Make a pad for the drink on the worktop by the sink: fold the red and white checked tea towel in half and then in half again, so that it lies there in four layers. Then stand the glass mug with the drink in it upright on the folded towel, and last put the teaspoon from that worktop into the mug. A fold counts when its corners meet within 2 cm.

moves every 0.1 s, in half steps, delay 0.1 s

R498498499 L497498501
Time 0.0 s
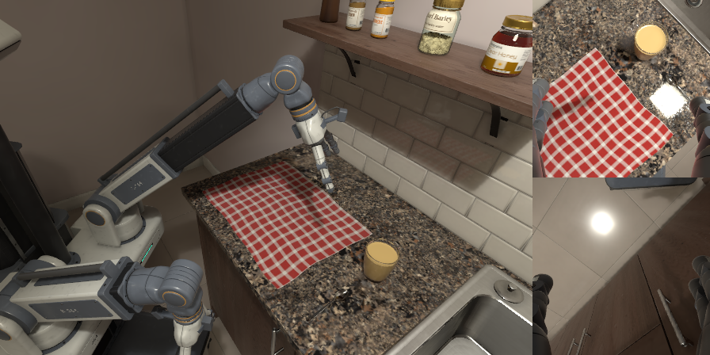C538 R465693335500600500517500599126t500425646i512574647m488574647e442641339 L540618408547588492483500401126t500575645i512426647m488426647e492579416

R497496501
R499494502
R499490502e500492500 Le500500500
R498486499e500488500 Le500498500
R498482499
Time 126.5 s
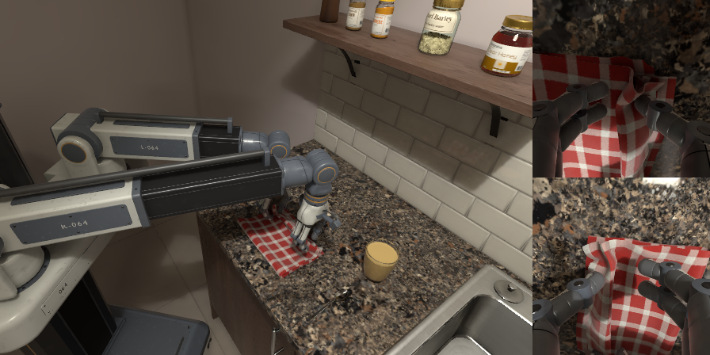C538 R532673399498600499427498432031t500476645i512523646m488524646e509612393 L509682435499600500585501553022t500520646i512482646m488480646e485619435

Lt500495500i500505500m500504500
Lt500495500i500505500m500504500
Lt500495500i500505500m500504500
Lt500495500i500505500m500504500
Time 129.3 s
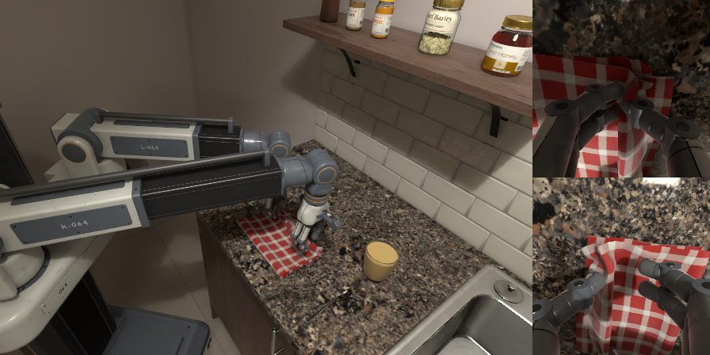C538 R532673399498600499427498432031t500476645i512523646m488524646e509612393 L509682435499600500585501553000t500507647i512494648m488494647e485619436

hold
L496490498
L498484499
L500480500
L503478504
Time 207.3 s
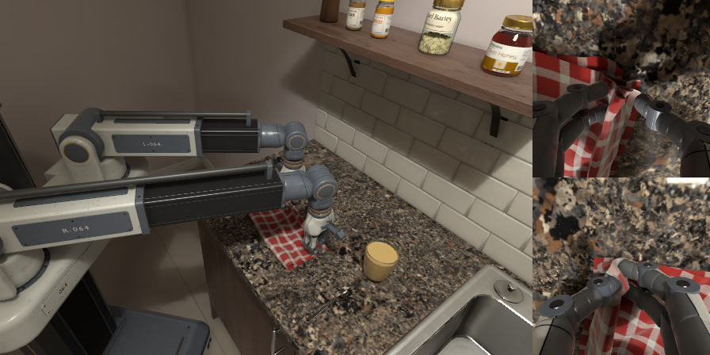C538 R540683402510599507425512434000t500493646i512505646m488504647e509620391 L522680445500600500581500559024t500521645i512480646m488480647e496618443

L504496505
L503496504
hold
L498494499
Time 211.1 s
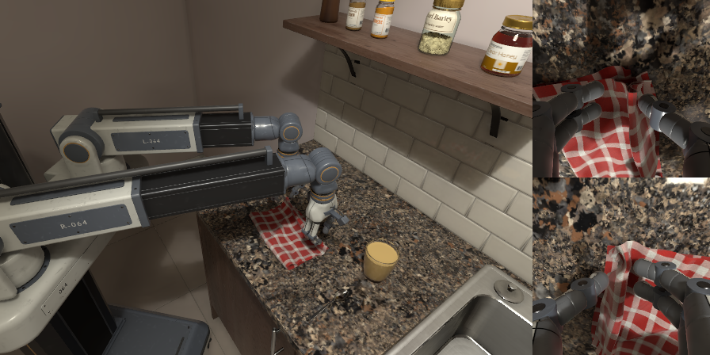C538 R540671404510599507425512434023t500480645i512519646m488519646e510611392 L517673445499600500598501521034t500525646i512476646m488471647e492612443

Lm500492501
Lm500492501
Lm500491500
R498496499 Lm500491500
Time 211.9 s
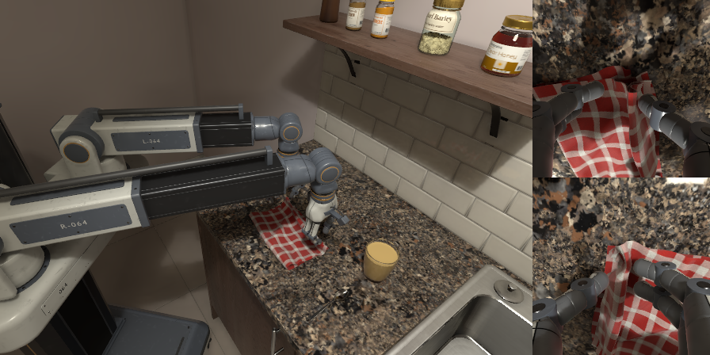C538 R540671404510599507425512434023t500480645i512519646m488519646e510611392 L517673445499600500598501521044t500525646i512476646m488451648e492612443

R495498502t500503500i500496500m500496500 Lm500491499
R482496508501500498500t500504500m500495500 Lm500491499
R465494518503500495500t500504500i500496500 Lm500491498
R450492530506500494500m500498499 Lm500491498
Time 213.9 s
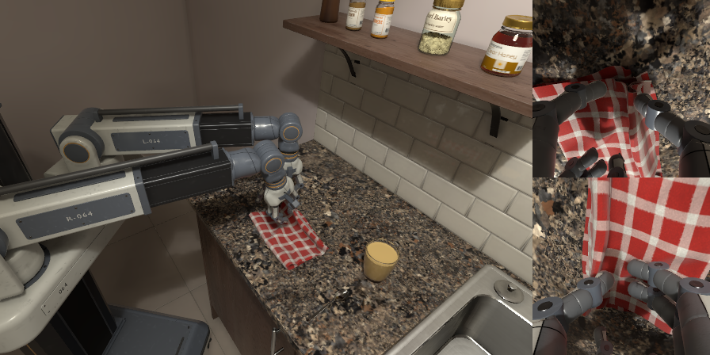C538 R517673424524595519426531440012t500485646i512514646m488514646e480614402 L517673445499600500598501521057t500519647i512479648m488410637e492612443

Lt500493499i500505500m500497499
Li500506499m500497498
Lm500496498
Lm500496498
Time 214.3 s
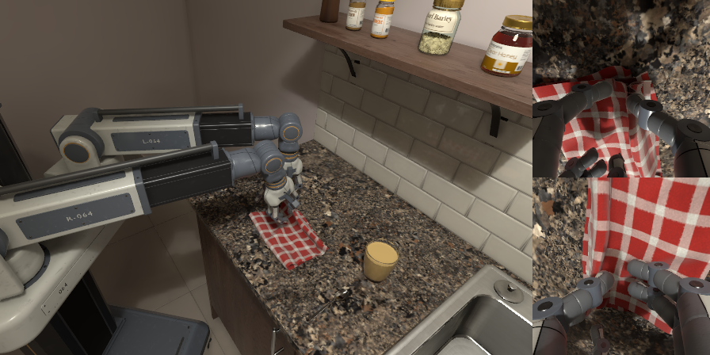C538 R517673424524595519426531440012t500485646i512514646m488514646e480614402 L517673445499600500598501521050t500513646i512485647m488406635e492612443

hold
Lm500497498
Lm500496497
Lm500496497
R495498497501500498500 L498496499500498500500
R488498489502500496500 L498496508500484500500m500497498
R481496481506500494500 L496494516497466501500m500497498
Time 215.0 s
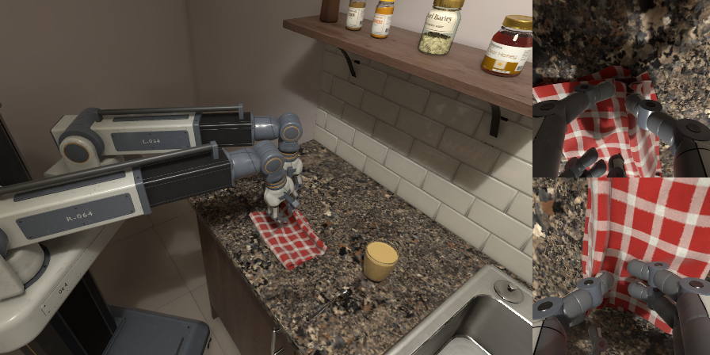C538 R516673424524595520426531440012t500485646i512514646m488514646e478615401 L517673445499600500597501523052t500512646i512486647m488399631e492612444

R477496476507500492500 L496492525495446502500m500498498
R476496473505500491500 L493490533492432502500m500499499
R478498474505500491500 L492488539491422504500m500497498
R478498477504500493500 L491488541492416507500m500497498
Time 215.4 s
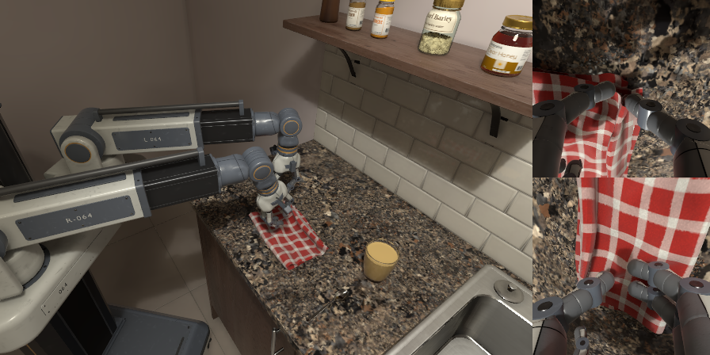C538 R512673419530593523428538441012t500485646i512514646m488514646e470616394 L516672451499600495579504562053t500512646i512486647m488399630e492611452

R485498485 L493488542493414508500
R494498494501500498500 L493488542493412510500
L492488544492412511500m500498499
L493488542492414511500
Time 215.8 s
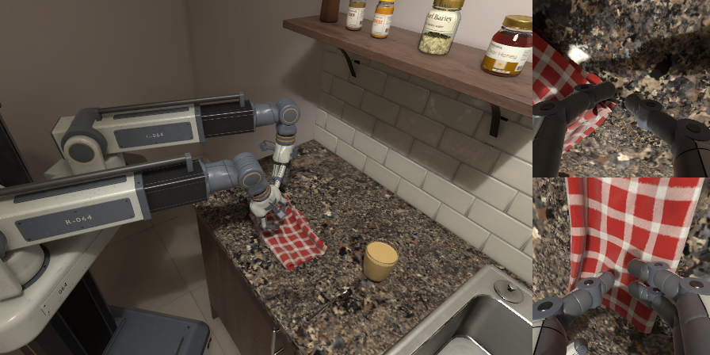C538 R510673417532591525429541442012t500485646i512514646m488514646e467616392 L515670460498599488525512596054t500512646i512486647m488396628e491610463

L495488538492414514500m500498498
R498496499 L498490533491414516500m500501501
L509494525493416517500
L517500514492416519500
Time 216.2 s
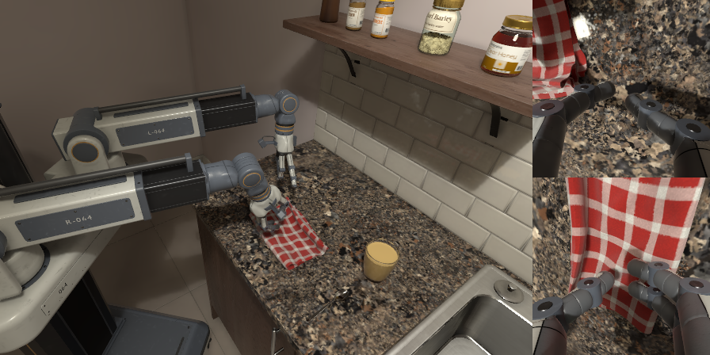C538 R510673417532591525429541442012t500485646i512514646m488514646e467616392 L514668468498598480461517590054t500512646i512486647m488395627e493609473

L517504493491414520500
L513506475493416521500
L512510461495416522500
L511514454494420524500
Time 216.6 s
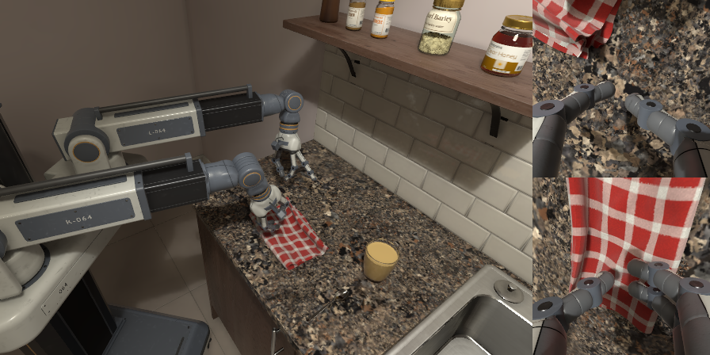C538 R510673417532591525429541442012t500485646i512514646m488514646e467616392 L518670466497596474413510548054t500512646i512486647m488396628e497611473

L509516450494434519500
L507518449495454513500
L503518452497476505500
L501516457499492502500
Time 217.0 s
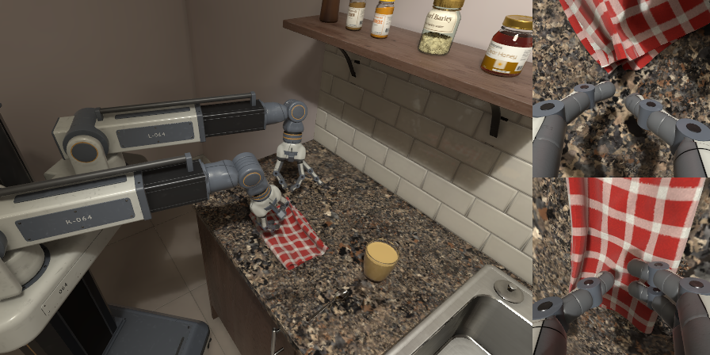C538 R510673417532591525429541442012t500485646i512514646m488514646e467616392 L521674455497595469400499507054t500512646i512486647m488396628e498616467

L498508474
hold
L498498499
hold
L498498499500498500500
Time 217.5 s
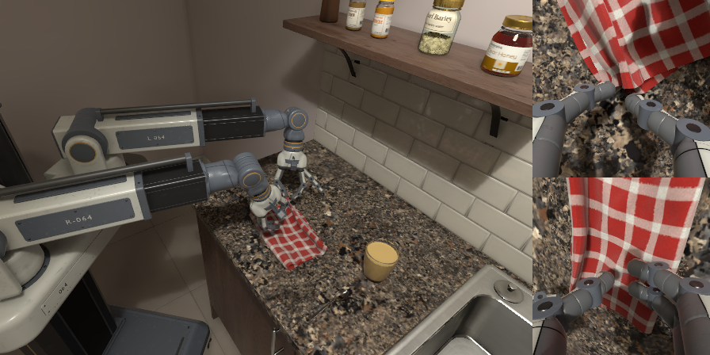C538 R510673417532591525429541442012t500485646i512514646m488514646e467616392 L521676451497595469400499506054t500512646i512486647m488396628e498617464

L495508497501492498500
L490518497500484496500
L489520496499484497500
L489520496499488497500
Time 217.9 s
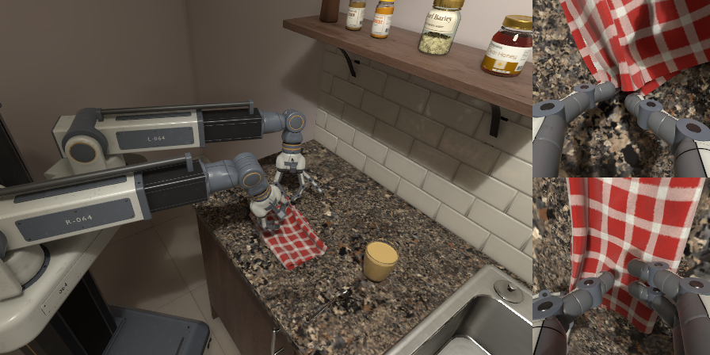C538 R510673417532591525429541442012t500485646i512514646m488514646e467616392 L520679451501595469400500498054t500512646i512486647m488396628e494620463

L491518495
L491514495
L494512494
L496510495
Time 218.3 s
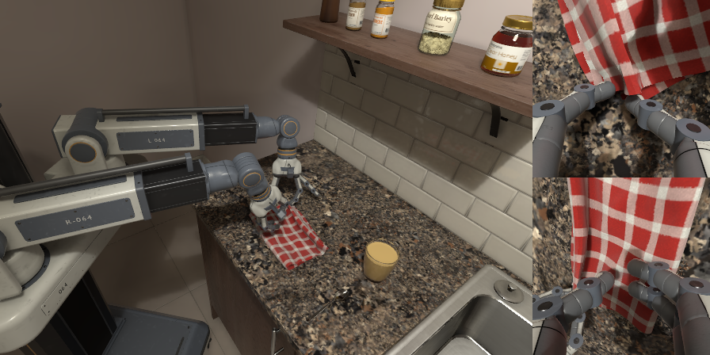C538 R510673417532591525429541442012t500485646i512514646m488514646e467616392 L518683450503595469400501494054t500512646i512486647m488396628e492623463

L496510498
L498508499
L498504499
L500504500
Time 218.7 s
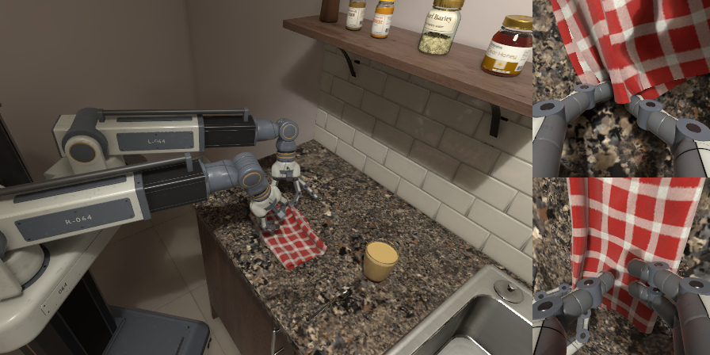C538 R510673417532591525429541442012t500485646i512514646m488514646e467616392 L518685449503595469400501494053t500512645i512486647m488396628e492624463

L500504500
hold
Li500507498
Li500508497
Li500508497
Li500507497
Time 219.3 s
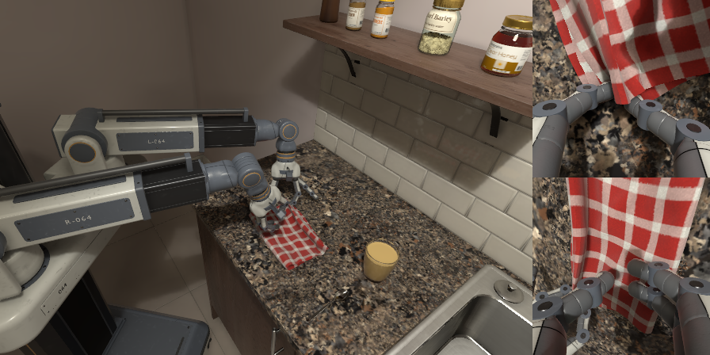C538 R510673416532591525429541442012t500485646i512514646m488514646e467616392 L518685449503595469400501494050t500511645i512492645m488396628e492625463

hold
Lt500499500i500503499
Lt500498499
Lt500496498
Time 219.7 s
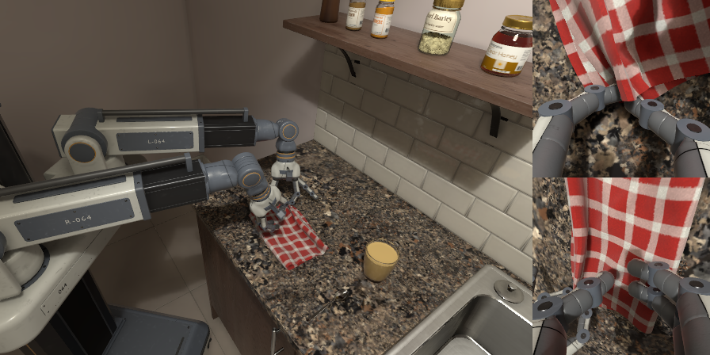C538 R510673417532591525429541442012t500485646i512514646m488514646e467616392 L518685449502595469400501494047t500511645i512497643m488396628e492625463

hold
Lt500496498
Lt500497498
hold
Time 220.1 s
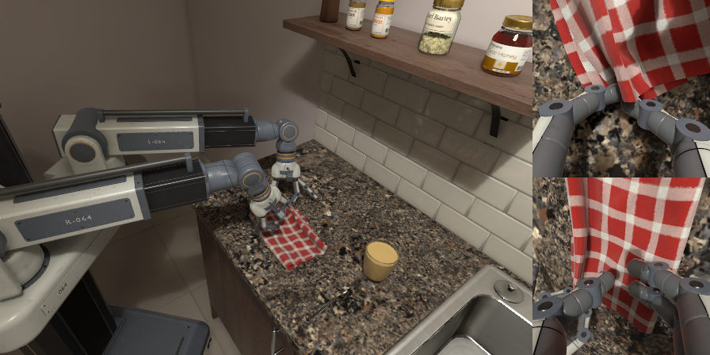C538 R510673417532591525429541442012t500485646i512514646m488514646e467616392 L518686449503595469400501494044t500508642i512497643m488396628e492625463

hold
R500504512 L498502499t500499499
R504510525499500502500 L498504499t500500499
R505514532498500504500
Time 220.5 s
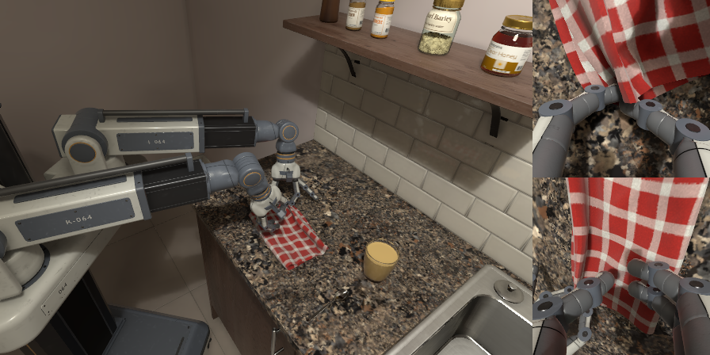C538 R511674419532592525429540442012t500485646i512514646m488514646e468617394 L518686449503595469400501494043t500507641i512497643m488396628e492625463

R505514532 Lt500501499
R505514532499500502500 Lt500500499
R505516532501500503500 Lt500499499
R504516525501500503500 Lt500497499
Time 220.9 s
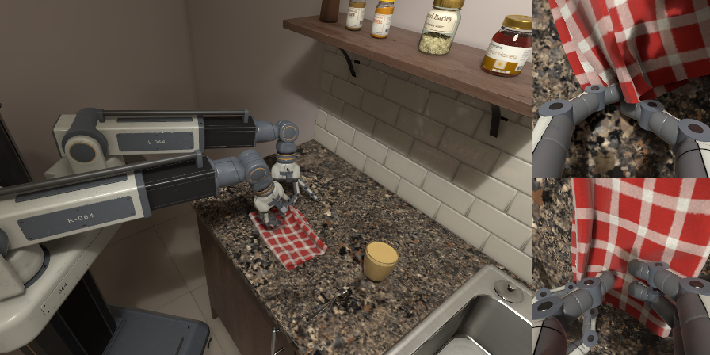C538 R512678426530592524428538442012t500485646i512514646m488514646e471620401 L518686449503595469400501494044t500507640i512497643m488396628e492625462

R501516514 Lt500496499
R500516509 Lt500495499
R499516506
R500516504 Lt500497500
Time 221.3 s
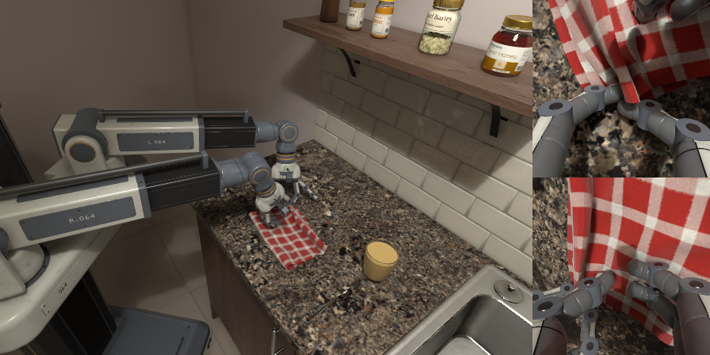C538 R512682429529593524428538442012t500485646i512514646m488514646e472623403 L518687449503595469400501494041t500505640i512497643m488396628e492625463

R499514502 Lt500498500
R500508500 Lt500499500
Lt500500499
Lt500503500
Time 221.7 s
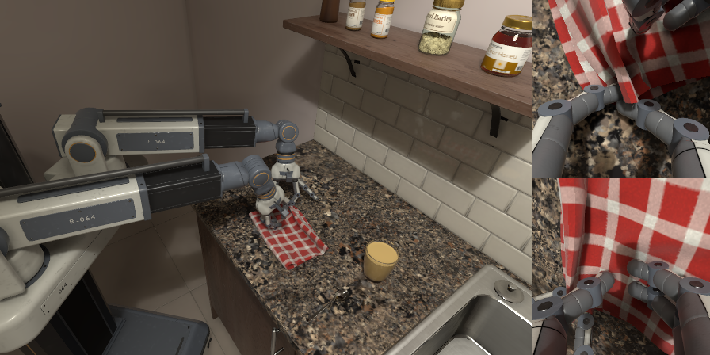C538 R513684429529593524428538442011t500485646i512513646m488513646e473625403 L518687449503595469400501494042t500506640i512497643m488396628e492625463

Lt500505500
R498500499i500501501m500501501 Lt500503500
R493500496 L498502499
R488500493 L498504499t500499499
R485500490i500502501m500502501 Lt500497499
R482500488 Lt500495500
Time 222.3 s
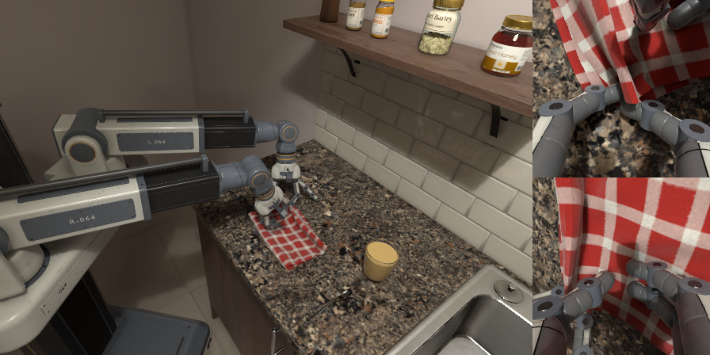C538 R511684429529593524428538442010t500485646i512512646m488512646e471625402 L518687449503595469400501494043t500507639i512498643m488396628e492626463

R480500487i500503501m500503501 Lt500496501
R478500486i500504501m500504501
R480500487 Lt500497501
R482500488i500505501 Lt500498501
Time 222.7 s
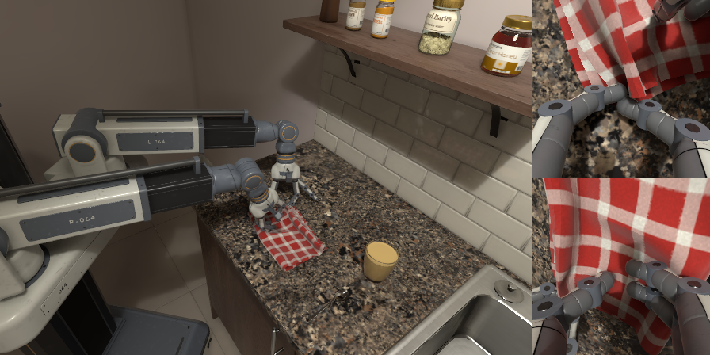C538 R507684426529592524428538442010t500485646i512512646m488512646e467625400 L518687449503595469400501494041t500505640i512497643m488396628e492626463

R489500492m500505502 Lt500499500
R495500497i500505502 Lt500500499
R498500499 Lt500504500
Lt500505500
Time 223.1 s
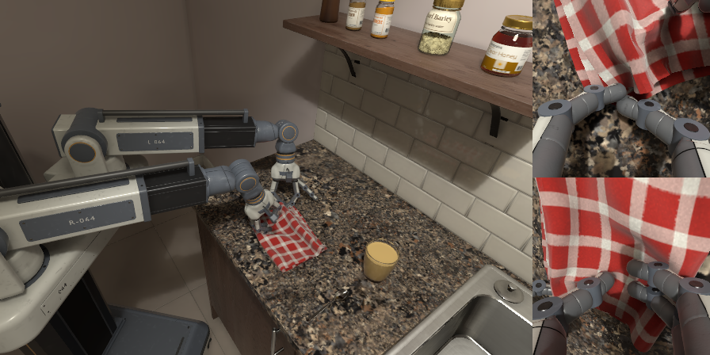C538 R505684425529592524428538442011t500485646i512513646m488513646e465625399 L518687449503595469400501494041t500505639i512497643m488396628e492626463

Rm500505502
R491500495i500505502 Lt500503500
R481500492 Lt500501500
R478502490m500506501 Lt500499501
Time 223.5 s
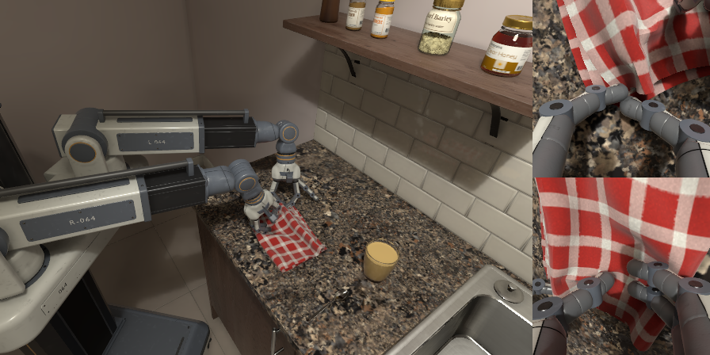C538 R504684424529593524428538442011t500485646i512513647m488513647e463625398 L518687449503595469400501494043t500508638i512498642m488396628e492626463

R477502492 Lt500496501
R477502492 Lt500496502
R478502490i500506502
R480502491 Lt500496501
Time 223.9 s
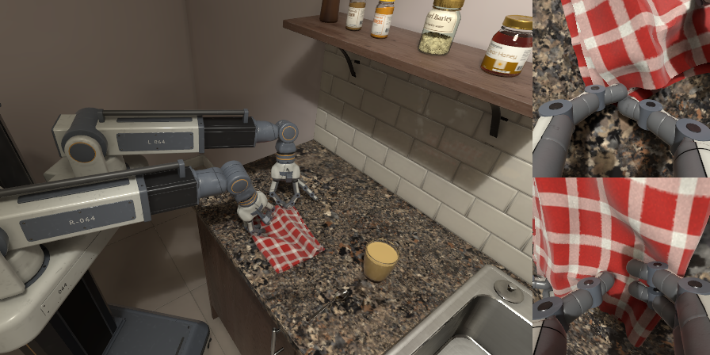C538 R499684422530592524428538442012t500485646i512513647m488514646e459625396 L518687449503595469400501494041t500505640i512497643m488396628e492626463

R480502491m500505502 Lt500497500
R480502491 Lt500498498
R480502491 Lt500502499
R487502495 Lt500505500
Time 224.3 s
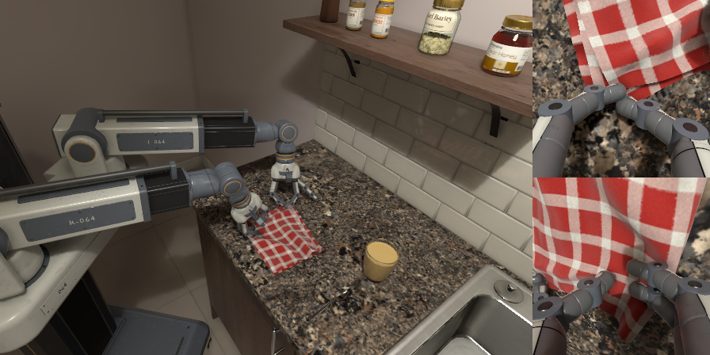C538 R495684420530592524428538442012t500485646i512513647m488514646e455625394 L518687449503595469400501494041t500505639i512497643m488396628e492626463

Ri500507502 Lt500505500
hold
Lt500502500
R496502498 Lt500499501
R493500496 Lt500496501
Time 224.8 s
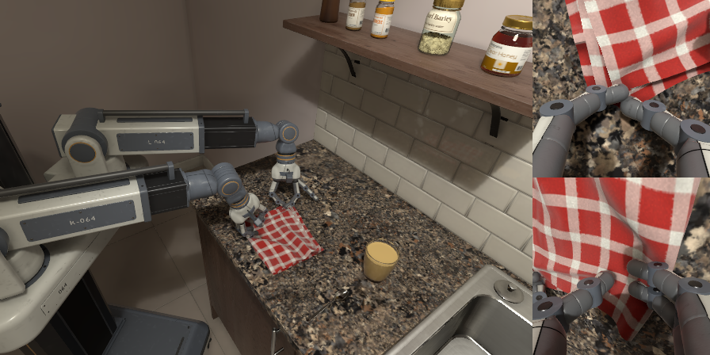C538 R495684420529592524428538442012t500485646i512513647m488514646e455624394 L518687449503595469400501494043t500508638i512498642m488396628e492626463

R489500494
R486500492i500507501m500505502 Lt500496502
R483500489 Lt500496501
R482502488 Lt500496500
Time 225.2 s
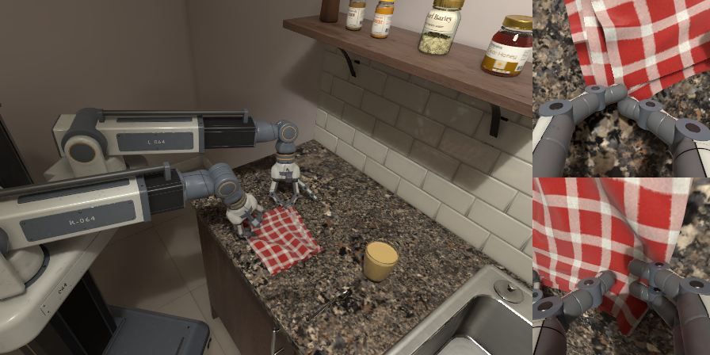C538 R492683419529592524428538442013t500485646i512516647m488515647e452624393 L518687449503595469400501494041t500505640i512497643m488396628e492626463

R482502488 Lt500497499
R483496489i500504502 Lt500500499
R486488488i500503502 Lt500504500
R495476488i500502501m500503501 Lt500505500
